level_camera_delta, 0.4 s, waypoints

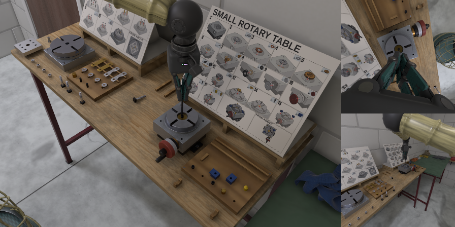R 34 602 681, 0 100 0, -99 0 -13, 4. Base. Camera 1650, 0 71 70, 100 0 0

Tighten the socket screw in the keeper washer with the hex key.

R493499496500435500496
